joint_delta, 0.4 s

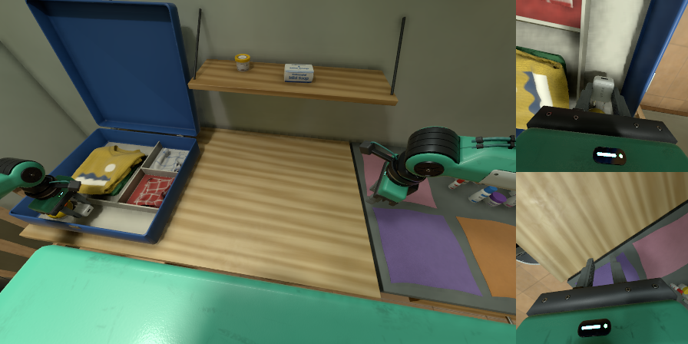R joints 106 62 -113 133 80 -75 3, 455 -264 191, 18 0 -98, 91 -38 16, 30. L joints 95 106 -117 105 83 -67 -89, 336 652 63, 4 -1 -100, -100 0 -4, 35. Torso joints 643. Base. Head 9 52. Camera 128 13 648, 61 9 -78, 15 -99 0

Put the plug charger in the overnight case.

L502485454485494545505496 B500500500 E499500
